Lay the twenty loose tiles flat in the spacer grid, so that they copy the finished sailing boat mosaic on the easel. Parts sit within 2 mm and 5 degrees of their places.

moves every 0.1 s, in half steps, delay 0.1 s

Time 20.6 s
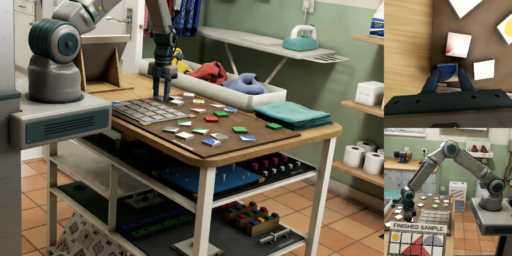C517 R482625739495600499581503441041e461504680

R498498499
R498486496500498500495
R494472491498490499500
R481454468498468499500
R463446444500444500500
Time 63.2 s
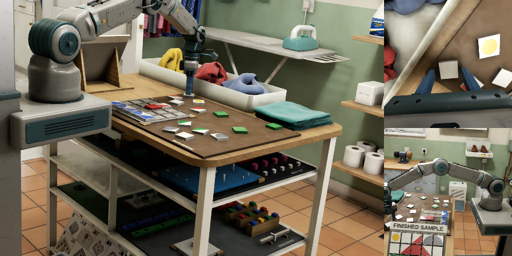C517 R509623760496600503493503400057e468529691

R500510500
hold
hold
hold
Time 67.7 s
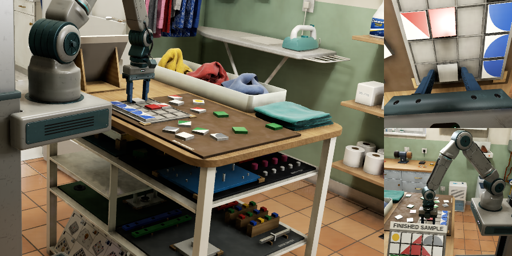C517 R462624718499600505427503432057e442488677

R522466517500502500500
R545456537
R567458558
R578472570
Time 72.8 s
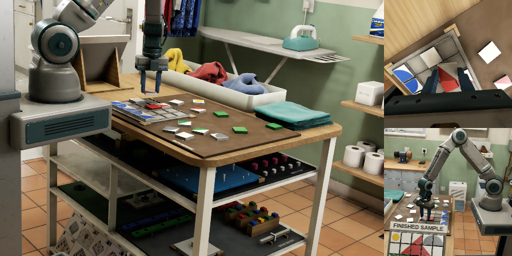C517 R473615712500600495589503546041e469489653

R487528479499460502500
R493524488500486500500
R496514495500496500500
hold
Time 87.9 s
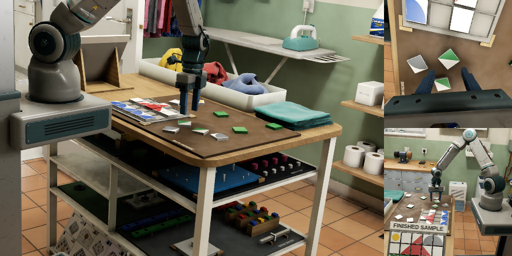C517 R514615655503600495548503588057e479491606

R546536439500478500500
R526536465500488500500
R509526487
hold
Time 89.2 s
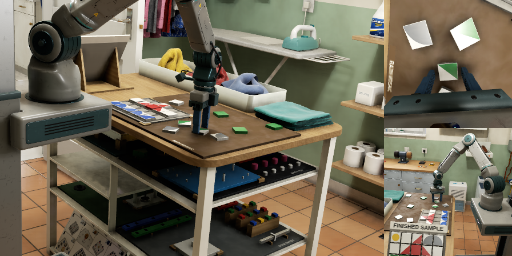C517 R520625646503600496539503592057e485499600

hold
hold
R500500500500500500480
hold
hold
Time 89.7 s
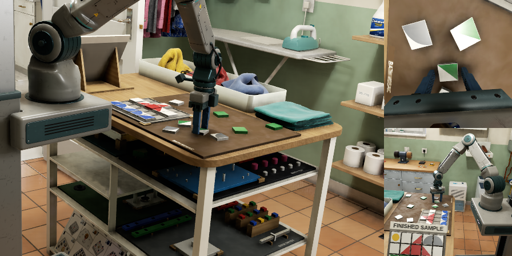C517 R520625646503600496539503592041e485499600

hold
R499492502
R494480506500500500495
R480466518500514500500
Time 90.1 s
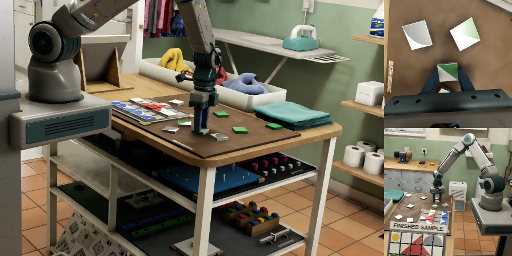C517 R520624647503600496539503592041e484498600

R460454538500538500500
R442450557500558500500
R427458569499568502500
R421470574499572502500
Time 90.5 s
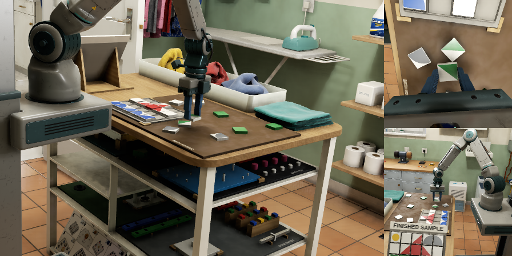C517 R509615657502600495568503573041e476487610

R416478578500574500500
R416482581500576500500e457468577
R415486580500576500500e460474574
R416492578502576501500
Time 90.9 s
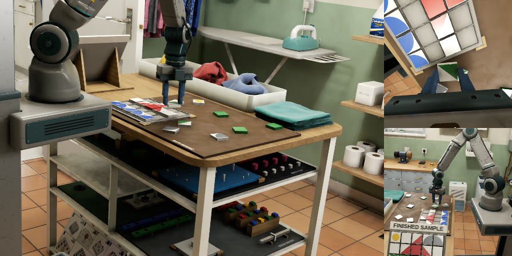C517 R494611671499600494594503535041e469481623

R415496580502574501500
R416498581500574500500
R417502579500576500500
R416508578500576500500
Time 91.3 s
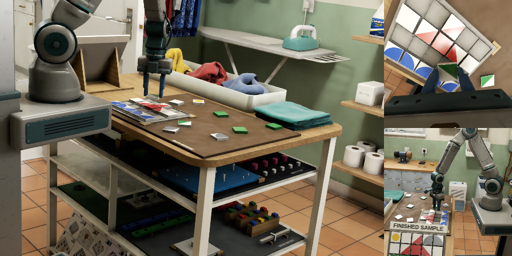C517 R474611689497600496597502476041e458477643

R416512578502576501500
R420522576502570501500
R427530572500562500500
R443536556500544500500
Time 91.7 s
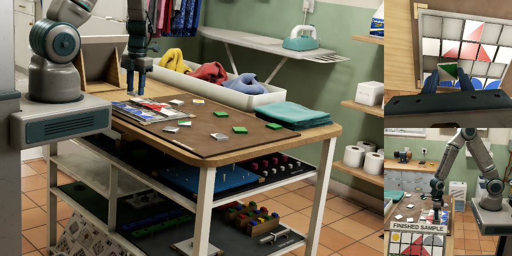C517 R458615705495600498574503433041e450480659

R466536533
R485526512
R496512502
hold
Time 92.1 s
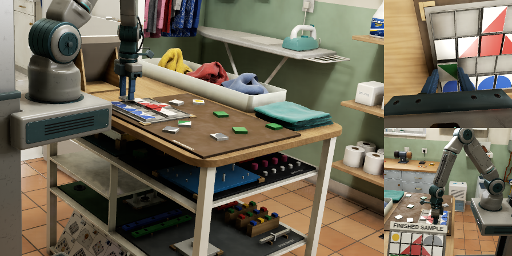C517 R453620709495600499568503427041e448483666

hold
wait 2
R500510500500502500500
R502520501
R502522501
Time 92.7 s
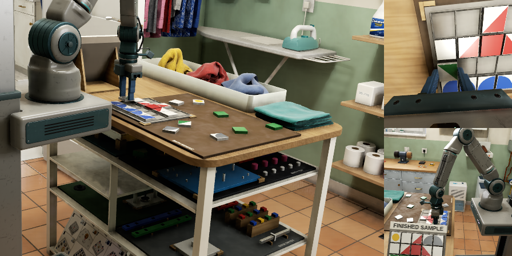C517 R453621709495600499567503426041e448484668

R500514500
R500506500
R500502500
hold
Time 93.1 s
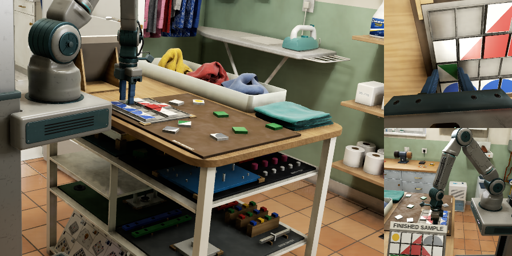C517 R453624709495600499567503426041e448485669

hold
R500502500500500500516
hold
hold
hold
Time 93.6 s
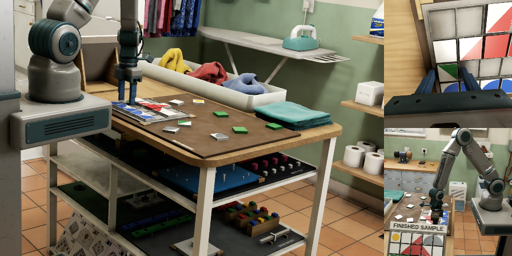C517 R453624709495600499567503426057e448486670

R503492499
R506482499
R524468497500502500500
R551456493500506500500
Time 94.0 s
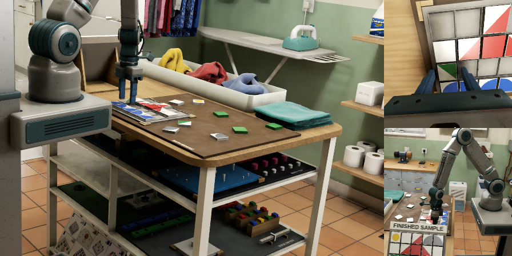C517 R455621709495600499567503426057e449484667

R579454490500510500500e533486448
R595464487500512500500
R606474490500512500500
R608482491500512500500
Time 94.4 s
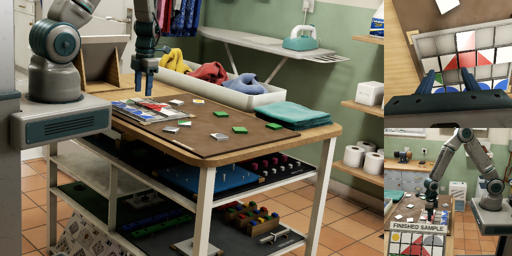C517 R473613707495600499561503421057e456482658

R608486491500512500500
R607492488500512500500
R609496489500512500500
R610500490500512500500
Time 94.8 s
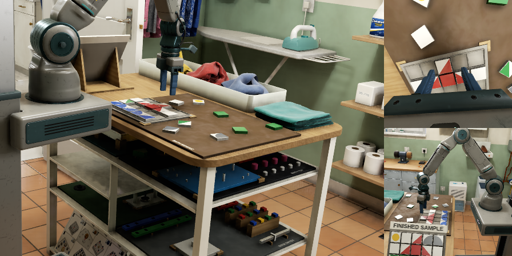C517 R495611705494600500554503416057e465486654

R612504488500512500500
R610508487501512498500
R608514486501512498500
R607518488500512500500e555552494
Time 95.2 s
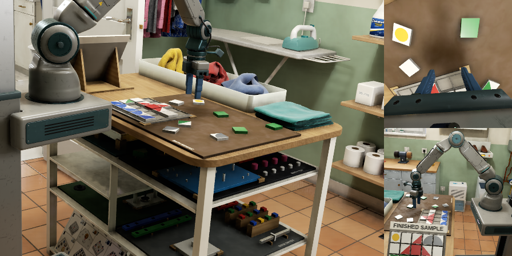C517 R517612703495600501547503412057e475494652

R603528487498512499500e555560496
R594536489499510497500
R569540494501506498500
R538534497
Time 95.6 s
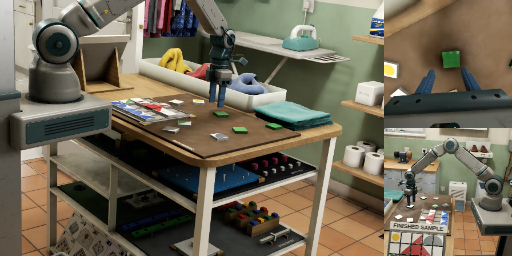C517 R535618701495600500541503409057e484504652

R516524498
R504510498
hold
R500500500
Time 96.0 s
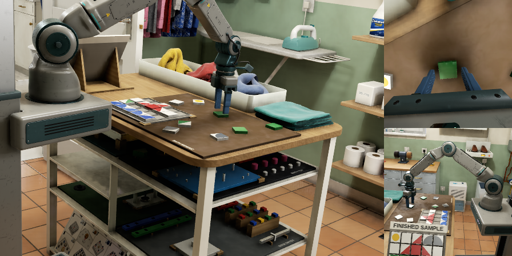C517 R538622700495600501541503409057e487509652

hold
R500504500
R500510500
R498514499
R499514502
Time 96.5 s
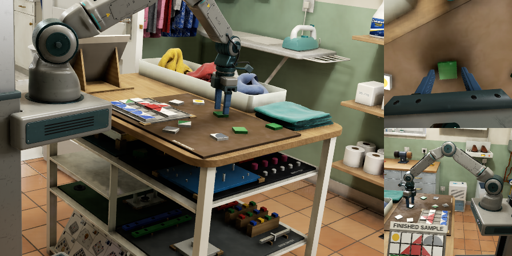C517 R538624700495600501541503409057e488510652

R498510499
R500504500
hold
hold
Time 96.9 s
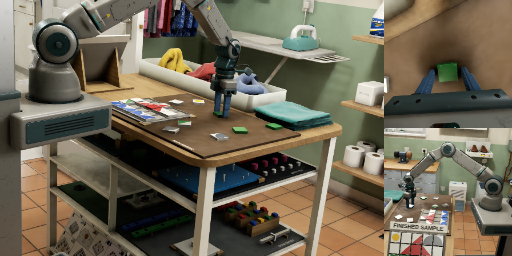C517 R538625700495600501541503409057e488511653

hold
R500500500500502500480
hold
hold
hold
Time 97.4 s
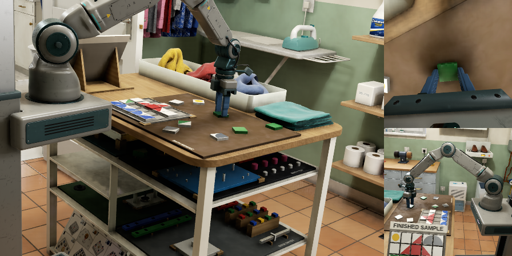C517 R538625700495600501540503408041e488511653

R497492501500498500495
R493478500
R473460497500496500500
R443448491500492500500
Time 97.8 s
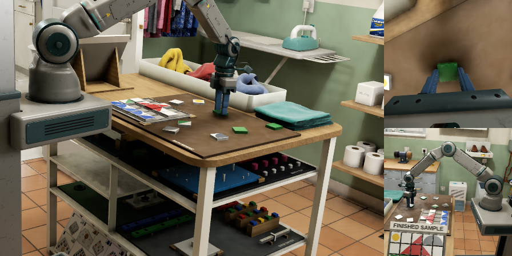C517 R537623700495600501541503409041e487509652

R414446488500488500500
R398454487500484500500
R388468487499484502500
R382478485499484502500
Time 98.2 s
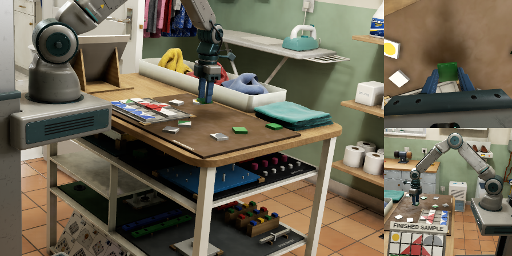C517 R517612697495600501550503414041e475492649

R379486486499484502500
R379492483499484502500
R380500484499484502500
R380508484499484502500
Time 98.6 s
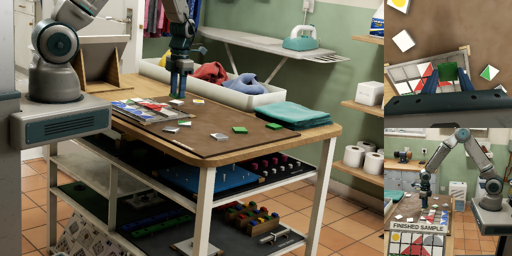C517 R495610695495600500559503419041e465484648

R385520488500484500500e462480510
R394534489500486500500
R417540490499490502500
R451540494
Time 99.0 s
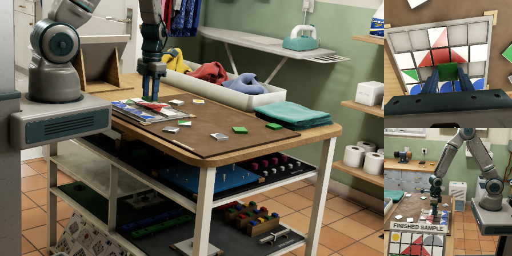C517 R473615692495600499567503426041e457479650

R479528498
R496514499
hold
hold
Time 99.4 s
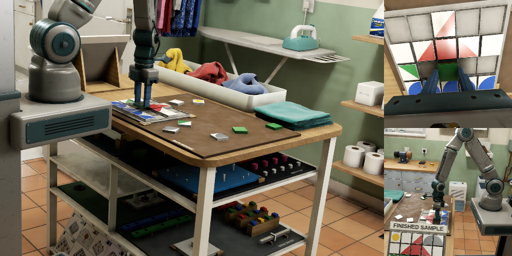C517 R468620692495600499568503426041e456481655

hold
R502510501
R502520501503500499500
R502522501
R500514500
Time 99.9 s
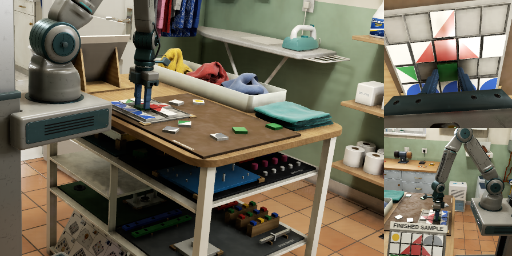C517 R469623692495600500568503426041e457483657

hold
hold
R501502498500500500516
hold
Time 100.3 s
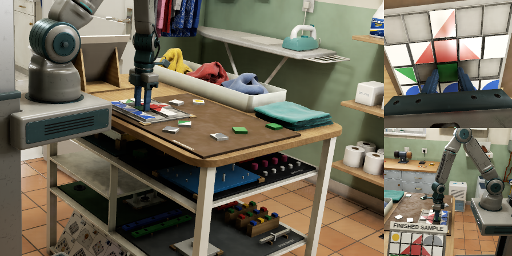C517 R469624692495600500568503426041e457483658

R500502500
hold
R500498500
R504488498500498500500
R509476494497494501500
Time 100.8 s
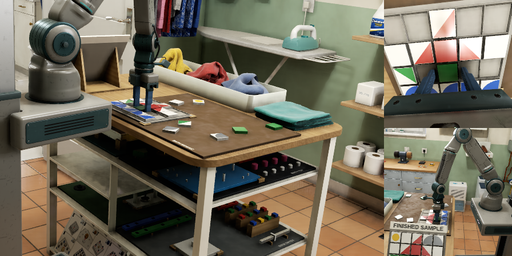C517 R469624692495600500568503426057e457483657

R525464481498480499500
R544458467500466500500
R564462452500456500500
R578472442500452500500
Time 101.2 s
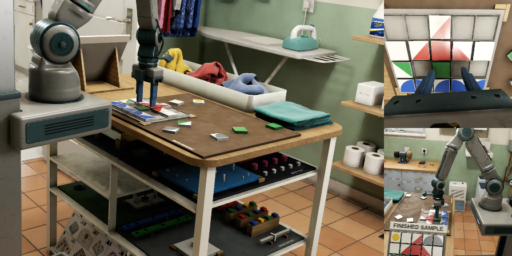C517 R475616687495600498579503439057e459479645

R583486438500450500500
R584494436499450502500
R581506437499448502500
R579514440500450500500
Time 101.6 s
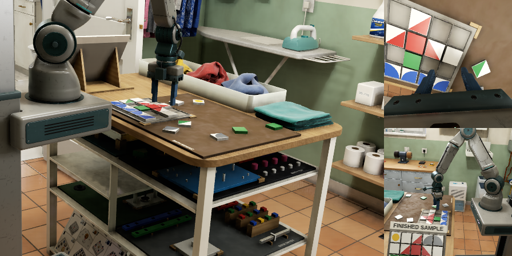C517 R492614674496600496595503470057e468481631

R570528446501454498500e550534447
R560536454500460500500
R539536471500474500500
R519528486
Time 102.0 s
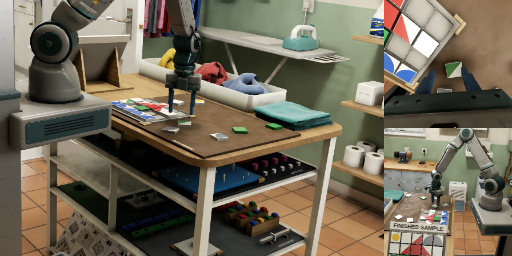C517 R506619663496600496600504500057e477488622

R502516497
hold
hold
hold
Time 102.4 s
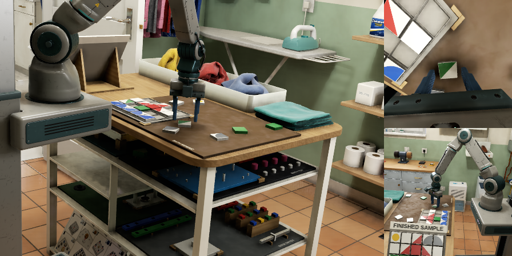C517 R507622663497600496600503502057e479489623

R500508500
R500516500
R500516500
R500510500
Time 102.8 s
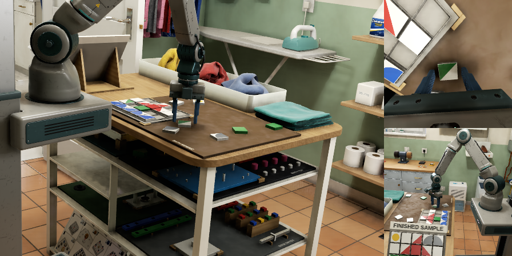C517 R507625663497600496600503502057e480490624

hold
hold
hold
R500500500500500500480
hold
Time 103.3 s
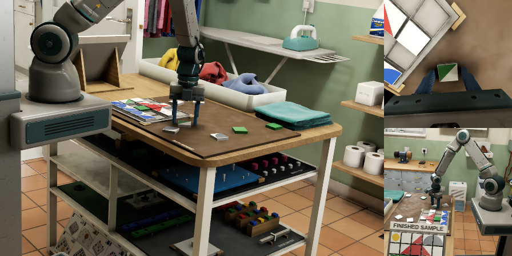C517 R507625663497600496600503502057e480491624

hold
hold
R499494502500502500500
R496484502500508500495
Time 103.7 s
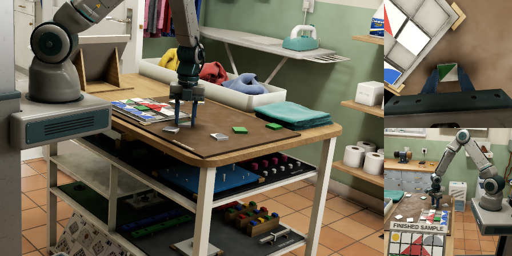C517 R507625663497600496600503502041e480491624

R483472508500524500500
R463460519500548500500
R444460530500564500500
R433468535500574500500
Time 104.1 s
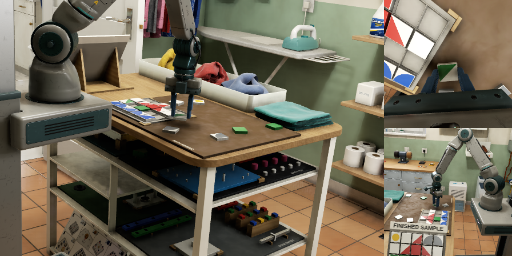C517 R500618666496600497596503473041e472484628

R428486536500574500500
R429502534499572502500
R442514526499558502500
R466522515500534500500
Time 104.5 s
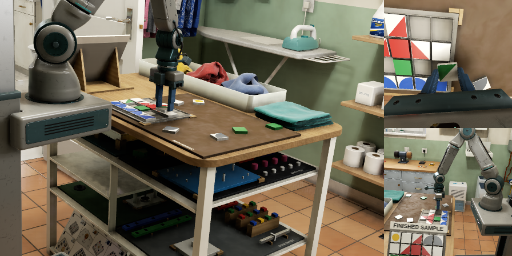C517 R487617673495600498575503434041e464480637

R484518506500514500500
R494510501
hold
hold
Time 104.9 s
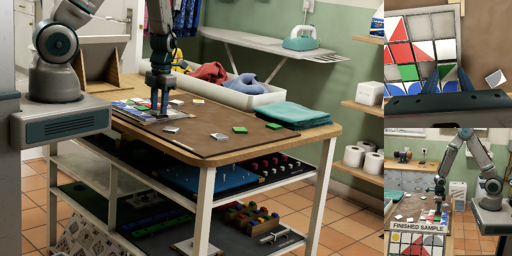C517 R484620674495600499568503426041e463480643

hold
R501510503
R501520503503500499500
R502522501
R501514498
